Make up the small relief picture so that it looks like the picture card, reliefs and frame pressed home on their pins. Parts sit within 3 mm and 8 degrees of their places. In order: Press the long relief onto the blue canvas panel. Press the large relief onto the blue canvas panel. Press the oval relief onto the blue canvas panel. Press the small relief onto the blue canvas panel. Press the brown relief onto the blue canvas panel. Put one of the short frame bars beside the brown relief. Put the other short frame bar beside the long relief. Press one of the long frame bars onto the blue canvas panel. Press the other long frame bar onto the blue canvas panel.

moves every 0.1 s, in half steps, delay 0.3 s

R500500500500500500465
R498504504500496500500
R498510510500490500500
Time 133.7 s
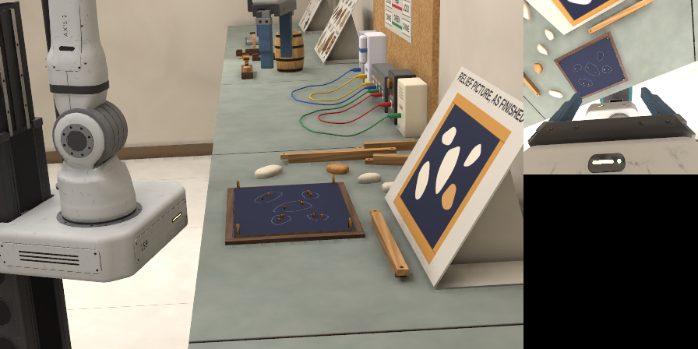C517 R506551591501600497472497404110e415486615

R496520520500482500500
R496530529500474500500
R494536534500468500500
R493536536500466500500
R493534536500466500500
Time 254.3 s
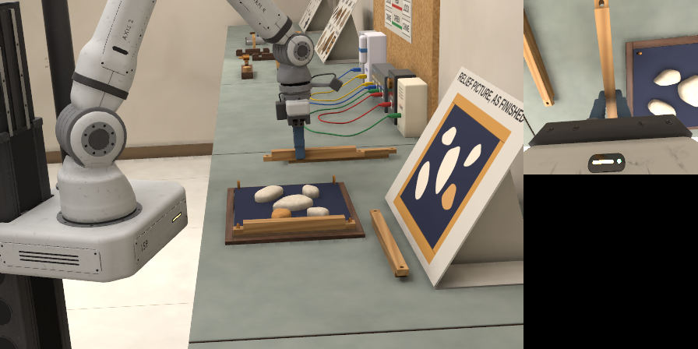C517 R515615661505600498505498400017e450493631

R464518463
R480516481
hold
R498502499
hold
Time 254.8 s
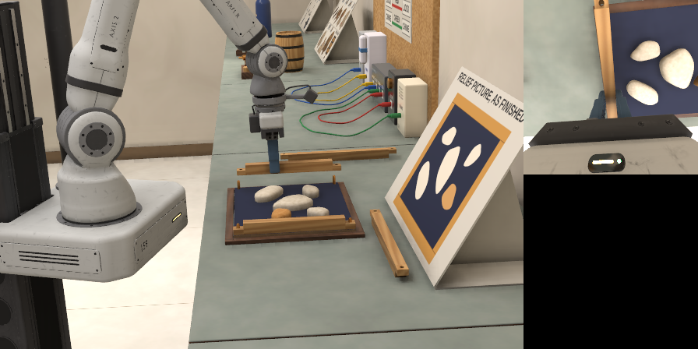C517 R503618649505600498505498400017e444491627

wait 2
R498500499
R499502497
R499504497
R500504500
hold
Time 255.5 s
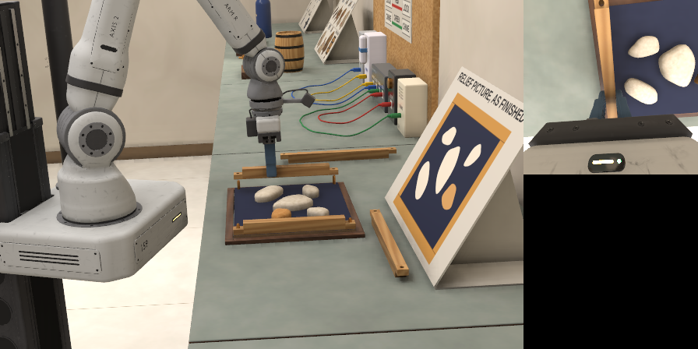C517 R502620648505600497505497400017e444491627

R500502500
R500502500
R500502500
R500502500
hold
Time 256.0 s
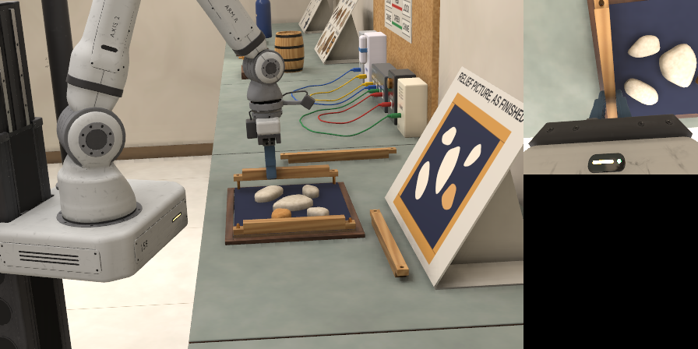C517 R502620648505600497505497400017e445491627

R500502500
hold
R500502500
R500502500
R500502500
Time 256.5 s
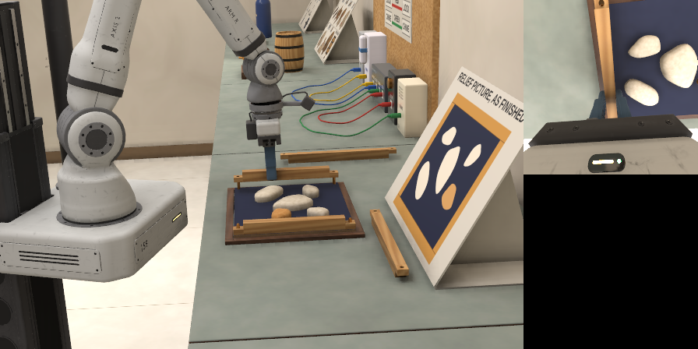C517 R502621648505600497505497400017e445491627

R500504500
R500506500
R500506500
R500506500
R500506500
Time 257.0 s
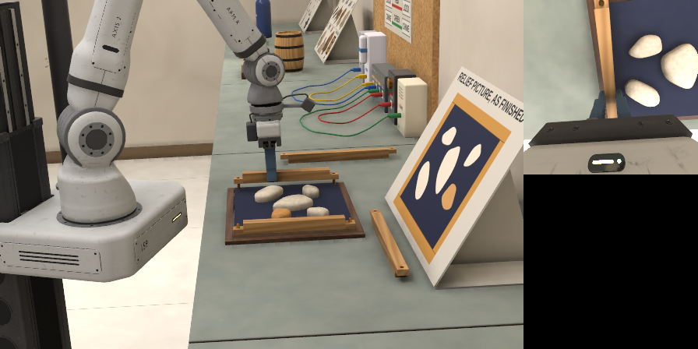C517 R502622648505600497505497400017e446492627

R500506500
R500504500
R498502499
hold
hold
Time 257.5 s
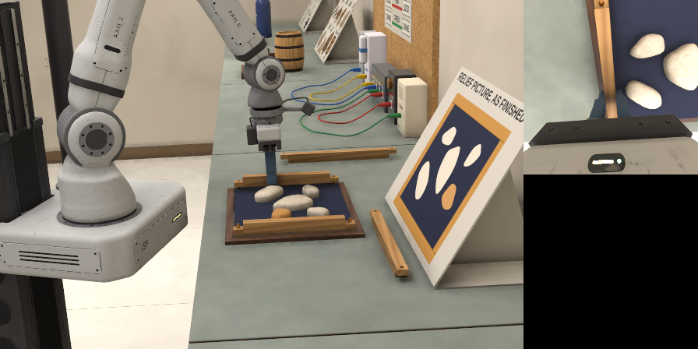C517 R502624648505600497505497400017e448492628

R500502500500502500490
R500504500
R500504500500500500500
R500504500
R500504500
R500504500
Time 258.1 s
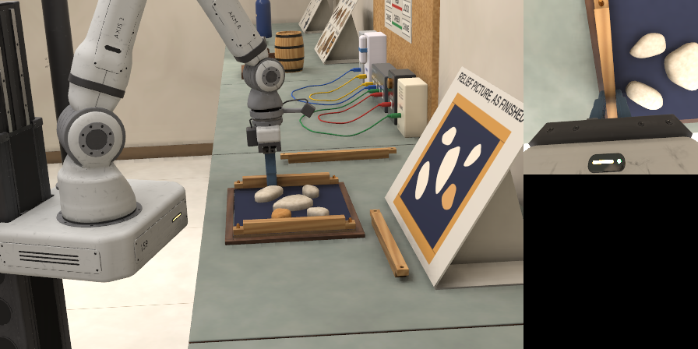C517 R502625648505600498504497400017e448492628

R500504500
R500506500
R500508500
R500510500
R500512500
R500514500
R500516500
R500518500
R500520500
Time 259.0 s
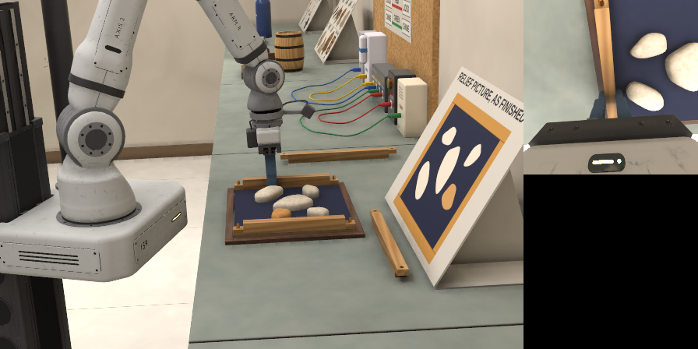C517 R502625648505600498504497400017e449493629

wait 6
R500518500
R500514500
R500510500
R500506500
R500504500
R500502500
R500500500
hold
R500498500
hold
hold
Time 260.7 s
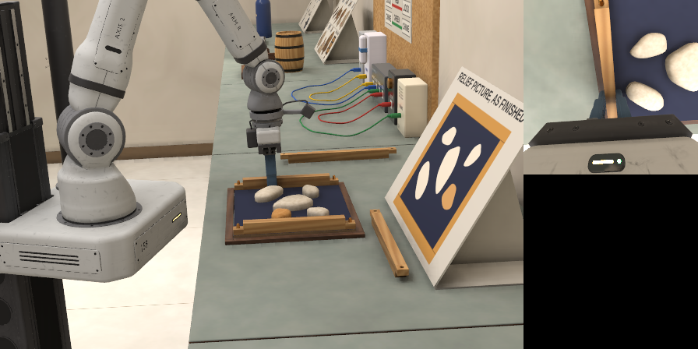C517 R502625648505600498504497400017e449493628

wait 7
R500502500500500500514
R500502500500500500508
hold
hold
hold
hold
R500488500
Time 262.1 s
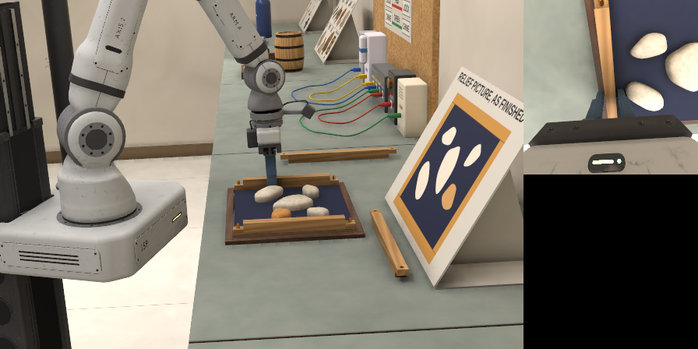C517 R502625648505600498504497400025e449493628

R500474500
R499456502
R502444505499500502511
R505438515
R510442524501500503500
R516450533501500503500
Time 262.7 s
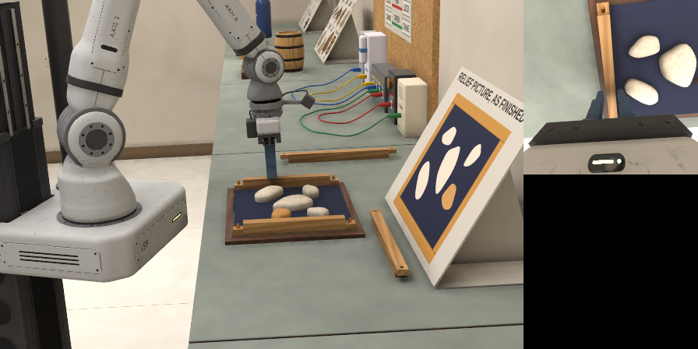C517 R502617648505600497504497400025e442490626

R521456542
R523462549499500502500
R523470549
R519480536
R510490522
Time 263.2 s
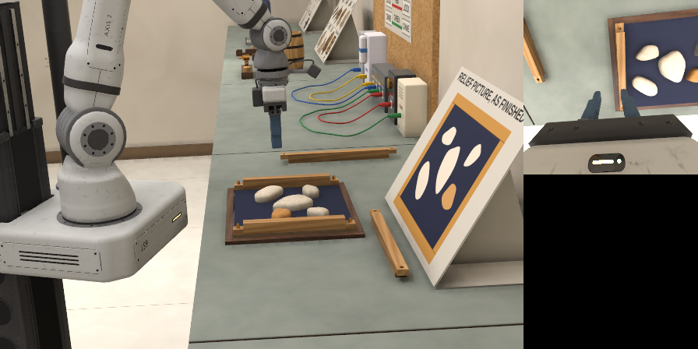C517 R506603658503600497504497400036e438489626

R504496510
hold
hold
hold
R506498511
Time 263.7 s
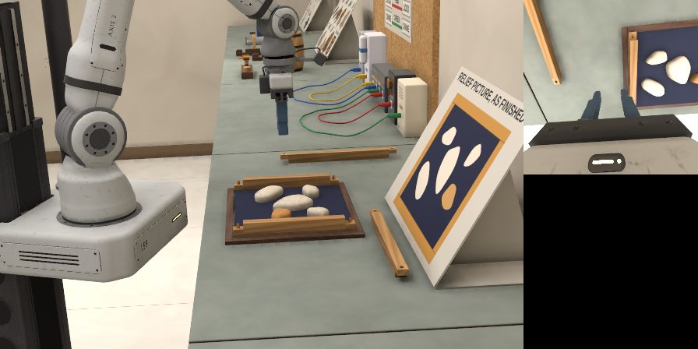C517 R509601664503600497504497400036e440490628

R513496525
R521494544
R526492557
R529492564
R531492565
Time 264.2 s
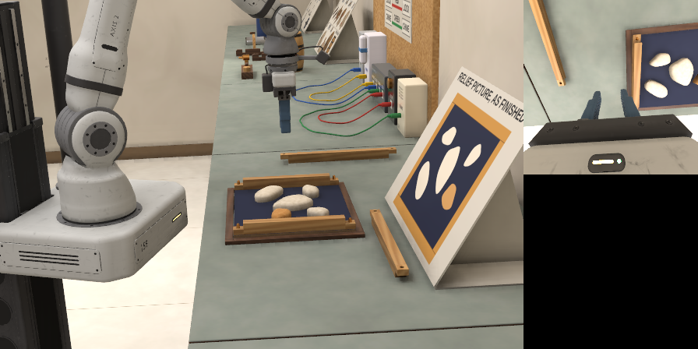C517 R511600667503600497504497400036e442490630

R532492563
R530494563
R529492564
R531490565
R532490563
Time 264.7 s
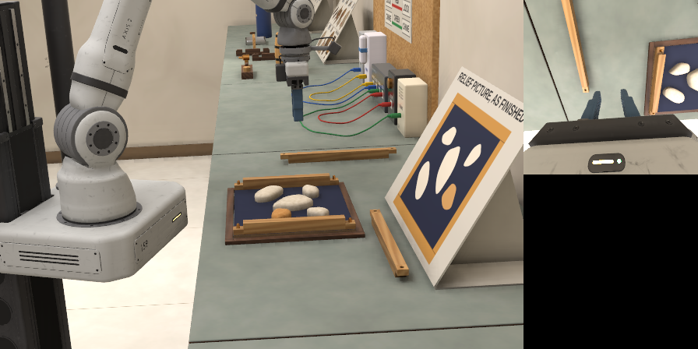C517 R520598686503600497504497400036e451496640

R529492560
R522494546
R512496527
R504498510
hold
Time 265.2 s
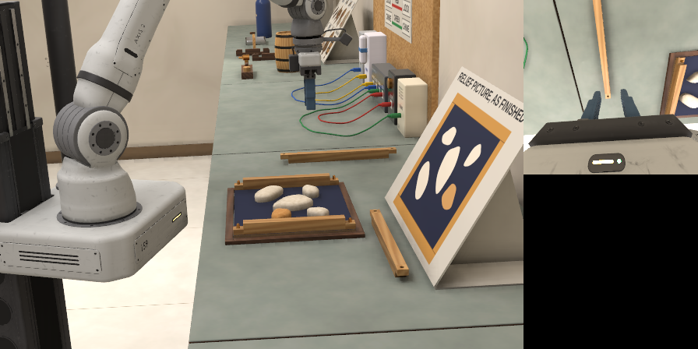C517 R527596702502600497504497400036e458502649

hold
hold
R500504500
R500514500e502516501
R500530500e502534501
R500544500e502544501
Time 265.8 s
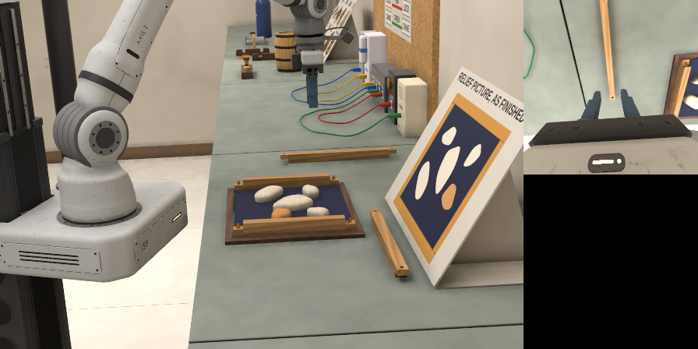C517 R528596703503600497504497400036e459503650

R500552500e504546502
R500552500e504546502
R500546500e502544501
R500540500e500542500
R500540500e500542500
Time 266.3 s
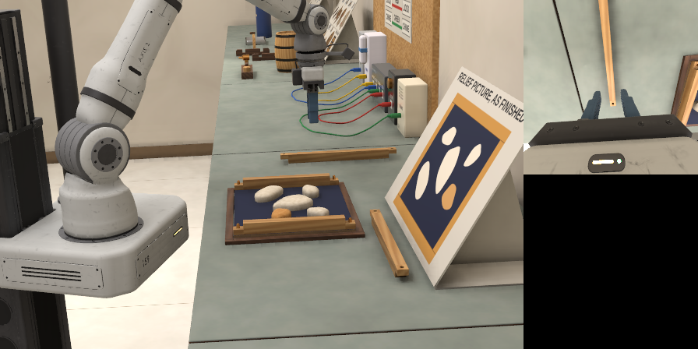C517 R528607703503600497504497400036e459514651

R500540500e500542500
R498538499e500542500
R498528499e497540497
R500514500
hold
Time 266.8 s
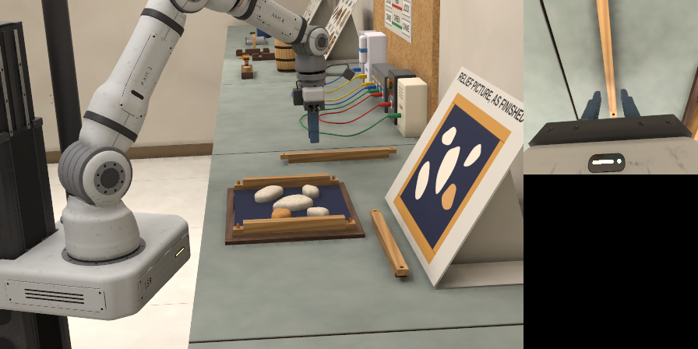C517 R528617703503600497504497400036e459523651

hold
hold
hold
R500504500
R500510500
